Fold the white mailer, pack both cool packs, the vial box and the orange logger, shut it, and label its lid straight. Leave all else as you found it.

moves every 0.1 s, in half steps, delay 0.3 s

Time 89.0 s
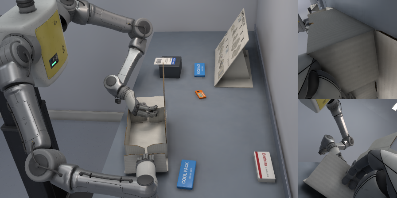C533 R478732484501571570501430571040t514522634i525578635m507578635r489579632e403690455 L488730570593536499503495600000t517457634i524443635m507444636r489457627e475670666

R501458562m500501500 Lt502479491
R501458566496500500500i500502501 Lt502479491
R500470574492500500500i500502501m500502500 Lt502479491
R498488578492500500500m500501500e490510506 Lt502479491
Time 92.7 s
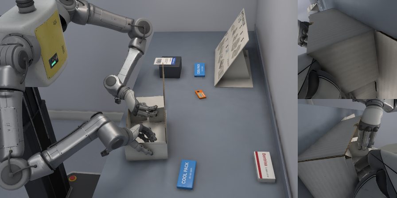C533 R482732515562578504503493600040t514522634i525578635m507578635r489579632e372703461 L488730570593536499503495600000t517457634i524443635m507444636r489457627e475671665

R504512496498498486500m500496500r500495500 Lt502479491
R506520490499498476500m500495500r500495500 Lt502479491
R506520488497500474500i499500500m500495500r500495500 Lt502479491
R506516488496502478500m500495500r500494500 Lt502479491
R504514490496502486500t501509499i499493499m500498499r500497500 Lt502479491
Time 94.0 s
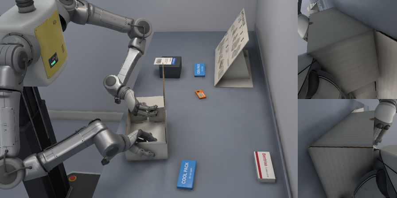C533 R485735512575566499503498600019t516537632i525573635m506570634r489570632e366706465 L488730570593536500502496600000t517457634i524443635m507444636r489456627e475671665

Rt502525490m499490497r500498500 Lt502479491
Rt502526490i498482494m500490496r500497500 Lt502479491
Rt502526490 Lt502479491
Rt502525489r500494498 Lt502479491
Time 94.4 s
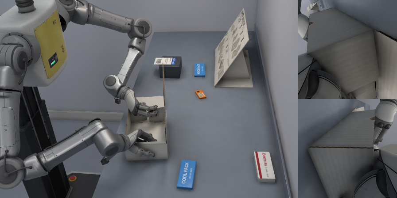C533 R485735512575567498504499600015t517537632i524569635m506567635r489566632e365707466 L488730570593536500502496600000t517457634i524443635m507444636r489456627e475671665

Rt502525489 Lt502479491
Rt502525489i499484494 Lt502479491
Rt502525490 Lt502479491
R502522496504492492500t502521492i499487495m499492497 Lt502479491
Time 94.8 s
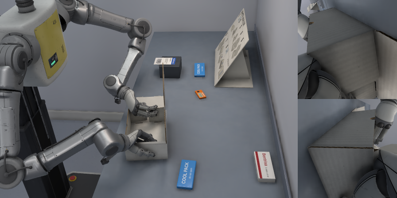C533 R485735512575566497505499600013t517538632i524568635m507567635r489564632e365707466 L488730570593536500502496600000t517457634i524443635m507444636r489456627e475671665

R502528496502492494500t501518494i498489497m499493498 Lt502479491
R502532496494492494500t501516495i498490497m499494498r500496499 Lt502479491
R502534498486492494500t501514495i499491497m500495498r500497499 Lt502479491
R502532500480492492500t501513496i499493498 Lt502479491
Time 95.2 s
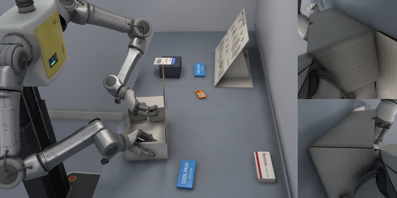C533 R485736512575566497505499600013t517538632i525567635m507566635r489564632e366707466 L488730570593536500502496600000t517457634i524443635m507444636r489456627e475671665

R502530502478490492500t501514496i500494498m500496499r500498499 Lt502479491
R502528502484492490500t501512496 Lt502479491
Rt501512496i500496499 Lt502479491
R502522502t501512496 Lt502479491
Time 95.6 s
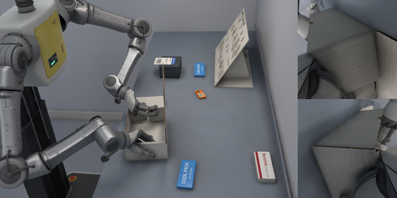C533 R485737511573567488504513599006t517539632i524562633m506561633r489560631e368708467 L488730570593536500502495600000t517457634i524443635m507444636r489456627e475671665

Rt501512496 Lt502479491
Rt501512496 Lt502481492i499512495m499507496r500496503
Rt501512496 Lt501491497i500505498m500503499r500498501
Rt501512496 L500514504t500501500i499500500m501500500r500499500
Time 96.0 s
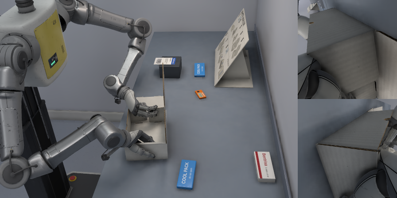C533 R485737511573566486502518598006t517539633i524562633m506560633r489560630e369708468 L488730570593536500502496600000t517457634i524443635m507444636r489456627e475671665

Rt501512496 L498510502i499499500m500499500
Rt501512496 L498506502i499499500r500498500
Rt501512496 L496494502t500500499i500499500m500499500
Rt501512496 L496478502t500501500i500498500m500498500r500497501e506490498
Rt501512496 L498444502498502496500t499505500i500495500m500494500r500492502e514468506
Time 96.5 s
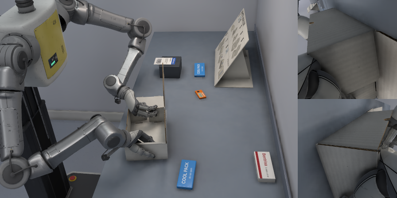C533 R485737511573567487502518598006t517539633i524561633m506560633r489560630e369708467 L488730570593536500502495600001t517459634i524442636m507443636r489457626e475671665

Rt501512496 L500410506498502502500t499509500i500491500m500490499r500483503e518444520
Rt501512496 L501416528494506516500t498511500i501489500m500488499r500480503e511424556
Rt501512496 L503446554487508532500t498511500i501489500m500488500r500480502e494412598
Rt501512496 L502474572483510544500t498510500i501490500m500489500r500488501e469414621
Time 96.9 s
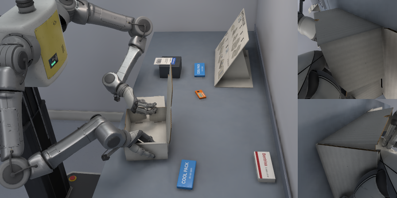C533 R485737511573567487502518598006t517539633i524561633m506560633r489560630e369708467 L487724571594535499503496600006t517461634i524439635m507440636r489452628e477668666

Rt501512496 L498488574481512548500t499506500i500493500r500489501e451418627
Rt501512496 L492500572479512550500m500497500e435434621
Rt501513496 L487504570481512550500
Rt501513496 L485508570481512550500
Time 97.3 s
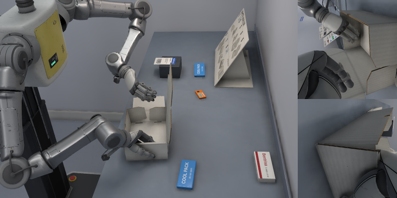C533 R485737511573567487502518598006t517539633i524561633m506560633r489560630e369708467 L487711580585552491508504600034t514474634i525425635m507424635r489428631e476650684

Rt501513496 L483508570481512550500
Rt501513496 L485512564485510546500
Rt501513496 L489516558489508538500
Rt501513496 L491516552489508536500
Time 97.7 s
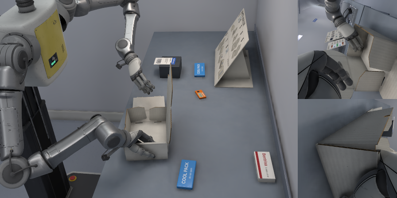C533 R485737512574567487502518598006t517539633i524561633m506560633r489560630e369708467 L483712593561575475512523597040t514477634i525421635m507421635r489421631e460640707

Rt501513496 L491530552487508538500
Rt501513496 L495552554483508544500
Rt501513496 L501580550483508546500
Rt501513496 L505600540483508544500
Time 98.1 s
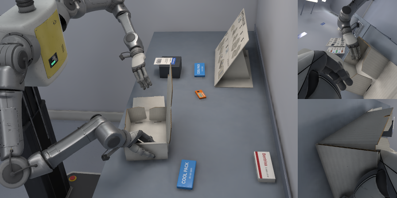C533 R485737512573567487502518598006t517538633i524561633m506560633r489560630e369708467 L479714605536586464510535593040t514477634i525421635m507421635r489421631e437652722

Rt501513496 L506588500487506532500
Rt501513496 L503556452
Rt501513496 L499524444
Rt501513496 L499508470
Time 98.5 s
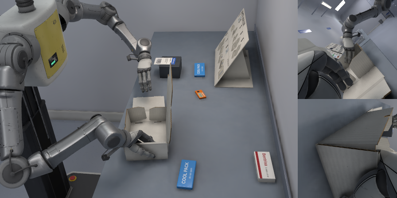C533 R485738512574567487501518598006t517538633i524561633m506560633r489560630e369708467 L478729615506587452504548588040t514477634i525421635m507421635r489421631e426668721

Rt501513496
Rt501513496
Rt501513496
Rt501513496
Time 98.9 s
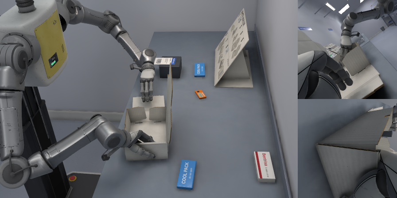C533 R485738512574567487501518598006t517539633i524561633m506560633r489560630e369708467 L478736608499586449502551586040t514478634i525421635m507421635r489421631e430676715

Rt501513496
Rt501513496 L502502496
Rt501513496
Rt501513496 L502502496
Rt501513496
Rt501513496
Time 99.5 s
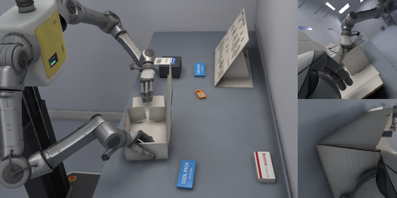C533 R485738512573567487502518598006t517538633i524561633m506560633r489560630e369708467 L478736608500586450502550586040t514478634i525421635m507421635r489421631e430676714

Rt501513496 Li500501500r500501500
Rt501513496 L500496490t501496500i500504500m500504500r500505500
Rt501513496 L501490476t501495500i500505500m500505500
Rt501513496 L501486468i500505500m500505500r500505500
Rt501513496 L501486466t500501500i500505500m500505500r500505500
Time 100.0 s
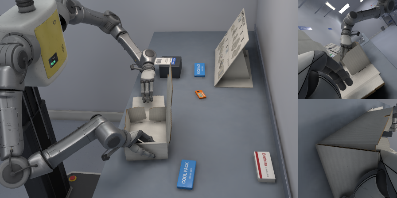C533 R485738512573567487502518598006t517538633i524561633m506560633r489560630e369708467 L478736607500586450501550586038t514477634i525423635m507422635r489423631e431676714

Rt501513496 L501490476i500505500m500505500r500505500
Rt501513496 Li500505500m500505500r500505500
Rt501513496 Li500505500m500505500r499505500
Rt501513496 Li500505500m500505500r499505500
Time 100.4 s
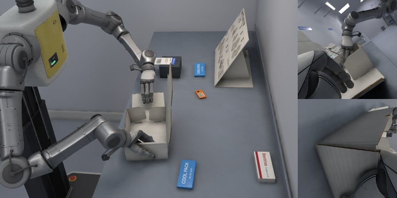C533 R485738512573567487501518598006t517538633i524561633m506560633r489560630e369708467 L478734601499586450502550586030t514476634i525430636m507429635r489430631e434676712

Rt501513496 Li500505500m500505500r500506500
Rt501513496 Li500506500m500505500r500506500
Rt501513496 Li500506500m500505500r500506500
Rt501513496 Li500506500m500505500r500506500
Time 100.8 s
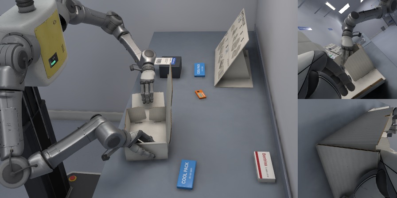C533 R485738512573567487501518598006t517538633i524561633m506560633r489560630e369708467 L478734601500586450502550586024t514476634i525436636m507436635r488437632e434676712

Rt501513496 L500488494506500500500i500506500m500505500
Rt501513496 L498472488514500500500t500497500i500502499m500501500r500503500
Rt501513496 L498458480522502500500t501491499i499503498m500500499r500503500
Rt501513496 L499450474526502501500t501484497i499505497m500502498
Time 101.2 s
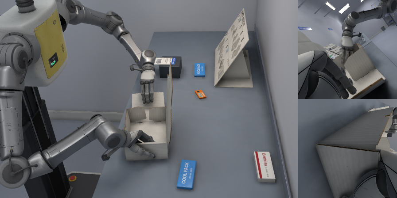C533 R485738512573567487501518598006t517538633i524561633m506560633r489560630e369708467 L478734601499587450501550587018t514476634i525442636m507441635r489443632e434676712

Rt501513496 L499446466530500501500t502480495i498508496m499504497
Rt501513496 L499444458532500499500t501484495
R502520498500498490500t501512496 L499446450532500501500t501487496i499507498m500504499r500502500e616360426
Rt501512496 L499448442532500501500t500488497i499509497e610362400
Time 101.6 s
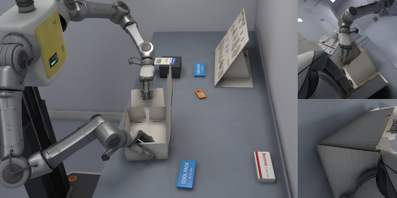C533 R485738512574567487501518598006t517539633i524561633m506560633r489560630e369708467 L478724596500594467502533594002t516465632i524449633m506445633r489447632e452656710

R502520500t501512496e484508512 L499456438534502501500t500488497i498510497m500503500r500502499e601362378
Rt501512496e482510518 L499464438532502501500t501486496i497511496m500504500
Rt501512496 L499472438530500501500t501485495m500504499
Rt501512496 L499480440526500499500t501484495i498512495m500504499r500503499
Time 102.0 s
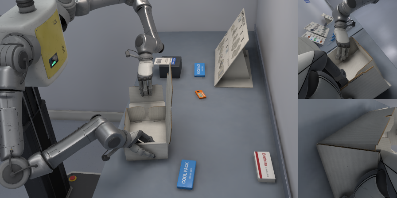C533 R485738512574566488501518598006t517539633i524561633m506560633r489560630e369708467 L478715586500599489502511599000t516463633i524449634m506448633r489448632e475627691

Rt501512496 L499488458518500498500t501483495m499504499
Rt501512496 L498494480510500500500t501482495r500502499
Rt501512496 Lt502482494i494509496
Rt501512496 Lt502481494m500502499
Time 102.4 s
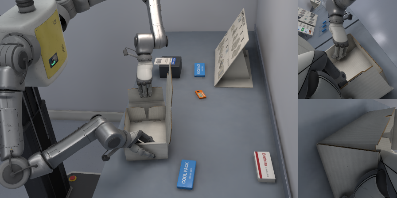C533 R485738511574567488501517598006t517539633i524562634m506560633r489560630e369708467 L478710576501600507501493600000t516465633i527452634m506450634r488450631e484610668

Rt501512496 Lt502480494
Rt501512496 Lt501483495r500501500
Rt501512496 Lt501493498i500505498m500502499r500501500
Rt501512496 Lt500501500i501500500m499500500r500500499
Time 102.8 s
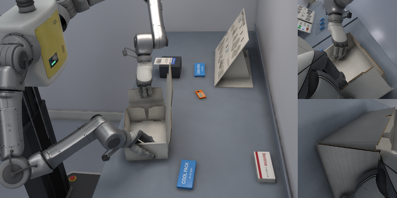C533 R485738512574567488501518598006t517539633i524562634m506560633r489560630e369708467 L478710576500600509502491600000t516464634i522450634m506450634r488449631e485609666

Rt501512496 Li501499500m500499500r500499500
Rt501512496 Lt500500499
Rt501512496 Lt500500499i500498500m500498500r500498500
Rt501512496 Lt500500499i501493502m500498500r500497500
Rt501512496 Lt500503499i501490501m500493500r500493500
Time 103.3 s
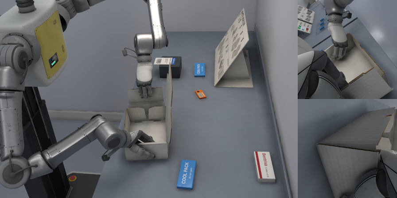C533 R485738512574566488501518598006t517539633i524562634m506560633r489560630e369708467 L478710576500600509502491600001t516467634i523451634m505449634r488449631e485610666

Rt501512496 Lt499507500i501480501m500488500r500486501
Rt501512496 Lt498511501i501481501m500483501r500483501
Rt501512496 Lt498513501i501482501m500487501r500483500
Rt501512496 Lt498513500i501488501m501486501r500491499
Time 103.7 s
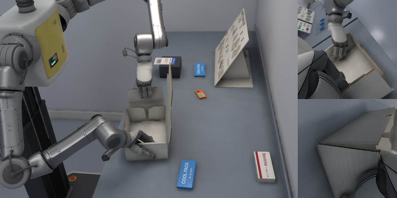C533 R485738512574567488501518598006t517539633i524562634m506560633r489560630e369708468 L478710576500600509502491600007t515470633i523447635m506446634r488445631e485610666

Rt501512496 Lt499509499i501493500r500492500
Rt501512496
Rt501512496 L500500500t500501499m500498500
Rt501512496 L500498510496500500500t500499500
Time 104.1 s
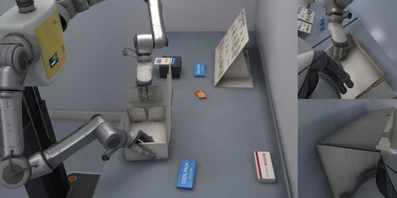C533 R485738512574567487501518598006t517539633i524562634m506560633r489560630e369708468 L478710576500600509502491600044t513486634i524425636m506427635r488425631e485610666

Rt501512496 L499494526490500500500t500497501
Rt501512496 L503484552480500500500t501496501
Rt501512496 L506472580472500501500t501495501
Rt501512496 L506476600468500501500t501495500
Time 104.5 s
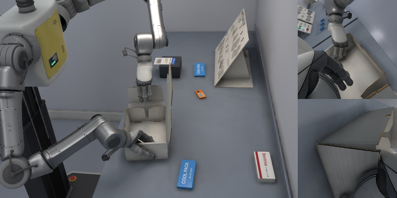C533 R485738512574567487501518598006t517539633i524562634m506560633r489560630e369708468 L478710576500600508501492600053t512490633i525422636m506421635r488421632e484610668

Rt501512496 L506490608466500501500
Rt501512496 L504506606466500501500
Rt501512496 L504518602468500501500t500498500
Rt501512496 L502536586466500501500t500498500
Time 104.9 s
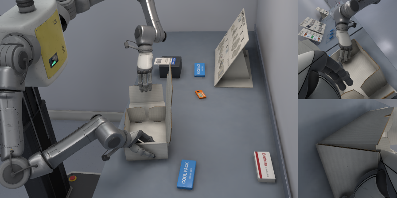C533 R485738512574567487501518598006t517539633i524562633m506560633r489560630e368708468 L479705591500599490502510599048t513485634i525422636m506421635r488421632e471621696

Rt501512496 L503558564464500499500t500497500
Rt501512496 L501580534464500499500t500497500
Rt501512496 L502596504466498501500t500497500
Rt501512496 L501592470466498501500t500497500
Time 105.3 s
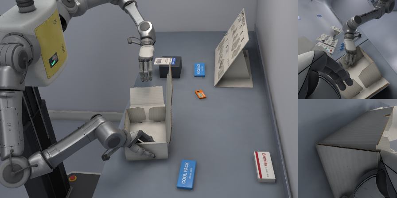C533 R485738512574566487501518598006t517539633i524561633m506560633r489560630e369708468 L479709612499593463502537593045t513482634i525422636m506421635r488421632e439646722

Rt501512496 L499578440466500499500t500497500
Rt501512496 L498554424470500499500
Rt501512496 L498530422476498499500
Rt501512496 L498506430482498500500
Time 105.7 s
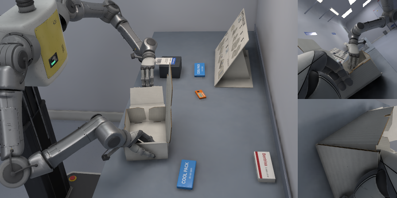C533 R485738512574566487501518598006t517539633i524561633m506560633r489560630e369708468 L480725613499582443502557582041t514479634i525422636m506422635r488421632e431667719

Rt501512496 L497484442486500500500
Rt501512496 L499466448490500500500
Rt501512496 L499458446494500502500i500499500
Rt501512496 L497456440i500498500m500499500
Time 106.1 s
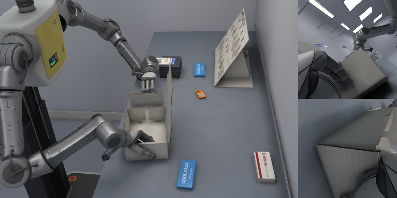C533 R485738512573567487501518598006t517539633i524561633m506560633r489560630e369708468 L479731596499569427502573569039t514477634i525422636m506422635r488421632e429687707

Rt501512496 L497458434504500500500
Rt501512496 L498470428508500498500i500497500
Rt501512496 L500486422510500498500
Rt501512496 L499498440i500498500
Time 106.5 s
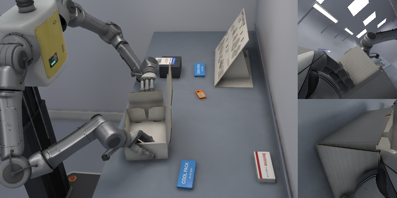C533 R485738512574567487501518598006t517539633i524561633m506560633r489560630e369708468 L479723587498566425501575566039t514477634i525423635m506422635r488421632e432688705

Rt501512496 L499500470
Rt501512496 Li500501500
Rt501512496
Rt501512496 L500500500502500500500m500500501
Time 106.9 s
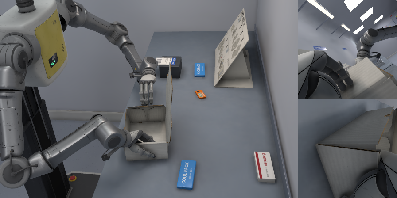C533 R485738512573567487501518598006t517539633i524561633m506560633r489560630e369708468 L479719572499570429502571570040t514477634i525420635m506422635r488421632e442687698

Rt501512496 L500508494510496498500
Rt501512496 L500518484522492492500
Rt501512496 L502522482532490489500
Rt501512496 L502516484534488485500
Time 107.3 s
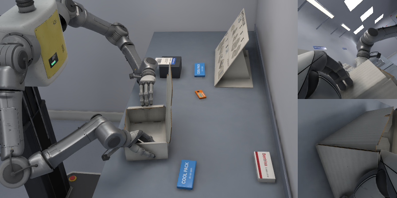C533 R485738512573567487501518598006t517539633i524561633m506560633r489560630e369708468 L479719572499570429502571570040t514477634i525421635m506421635r488421632e442687698

Rt501512496 L504514488532486481500
Rt501512496 L502512490528488479500
Rt501512496 L502512490529488475500
Rt501512496 L502514490527488475500
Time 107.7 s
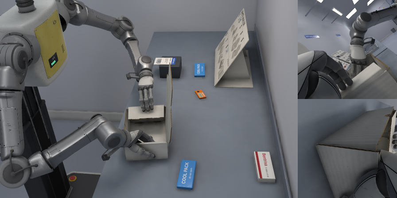C533 R485738512573567487501518598006t517539633i524561633m506560633r489560630e369708468 L479724569509582444501556583040t514477634i525421635m506421636r488421632e452677697

Rt501512496 L502514490527490473500
Rt501512496 L502514492527492473500
Rt501512496 L502516492527492473500i500502500
Rt501512496 L502516494527492471500
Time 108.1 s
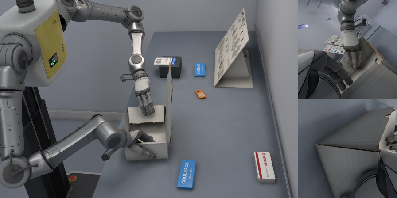C533 R485738512573567487501518598006t517539633i524561633m506560633r489560630e369708468 L481726568529588463501539592041t514478634i525420635m506421636r488421632e467662691

Rt501512496 L502516494527494471500
Rt501512496 L502516492527494471500
Rt501512496 L502514494520496478500t500499500
Rt501512496 L500506496
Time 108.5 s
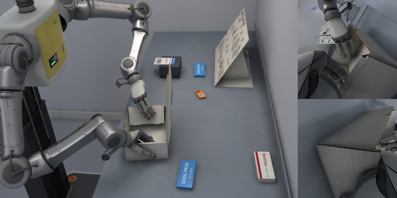C533 R485738512573567487501518598006t517539633i524561633m506560633r489560630e369709468 L482730568551584483501519598040t514478634i525421635m506421636r488421632e479653675

Rt501512496
Rt501512496
Rt501512496 L500500498500500498500m500501499r500501500
Rt501512496 L502508502500500492500t501496500i500501500m500505499r500505500
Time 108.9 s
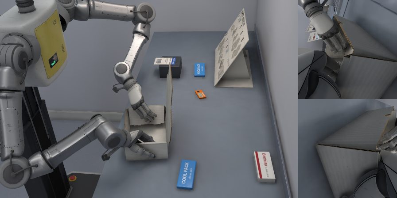C533 R485738512573567487502518598006t517539633i524562634m506560634r489560630e369709468 L483732568561579494501508600040t514477634i525421635m506421636r488421632e481654669

Rt501512496 L504516506500498482500t500499500i499500500m500505500r500506500
Rt501512496 L506520510503498476500i500499500m500504500r500506500
Rt501512496 L506522512505498474500t500502500m500505500r500506500e492532490
Rt501512496 L506518512504498480500t500494499i500504499m500502499r500502500e494522492
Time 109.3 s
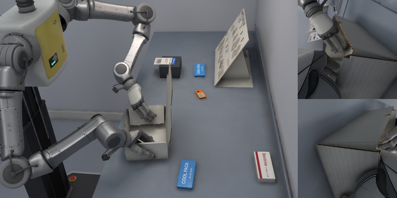C533 R485738512573567487502518598006t517539633i524562634m506560634r489560630e369709468 L483732568563577494501508600038t514477634i525421635m506423635r488422632e481655668

Rt501512496 L508516512502498488500t502481496i499511498m500505498e494516500
Rt501512496 L508514510502498494500t503470491i499518496m500509497e496508502
Rt501512496 L508516510504500496500t502474491i499519496m500510497
Rt501512496 L506518508t502476491i498519496m500511497r500501500
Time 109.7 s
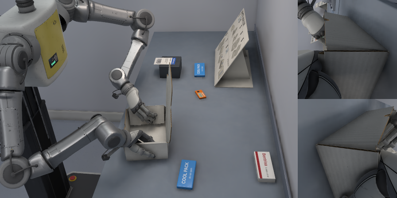C533 R485738512573567487502518598006t517539633i524562634m506560634r489560630e369709468 L484735570575566495501506600037t514475634i525420635m506426635r488430632e479661667

Rt501512496 L506520508502502494500t502476491r500503500
Rt501512496 Lt502476490i498517495m499510497r500504500
Rt501512496 Lt502475490m499510497r500504500
Rt501512496 Lt502475490i499515495
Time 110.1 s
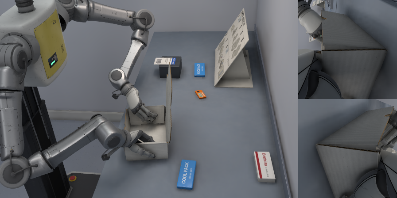C533 R485738512573567486502518598006t517539633i524562634m506560634r489560630e369709468 L485735570575566498499503600019t516464632i525427635m507430634r488429632e480660666

Rt501512496 Lt502475491m500508498r500502500
Rt501512496 Lt502475490
Rt501512496 Lt502475490
Rt501512496 Lt502475490
